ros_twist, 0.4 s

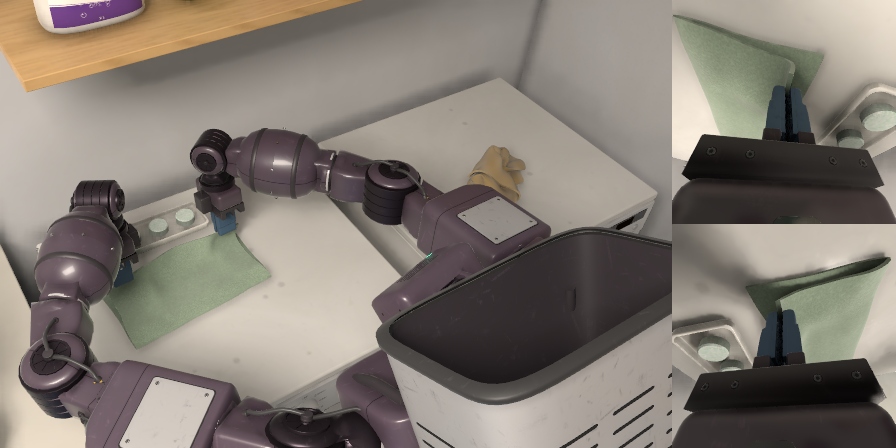R 815 46 54, -16 -1 -99, -98 -7 16, 4. L 790 276 56, -16 -1 -99, 98 7 -16, 4. Camera -180 498 1123, 58 -42 -70, -55 -83 5

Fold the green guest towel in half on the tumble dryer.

right_twist: {linear: {x: 0.038, y: 0.020, z: -0.012}, angular: {x: 0.02, y: -0.06, z: 0.00}}
right_gripper: {position: 0.005}
left_twist: {linear: {x: 0.032, y: 0.022, z: -0.013}, angular: {x: -0.02, y: -0.02, z: 0.02}}
left_gripper: {position: 0.006}
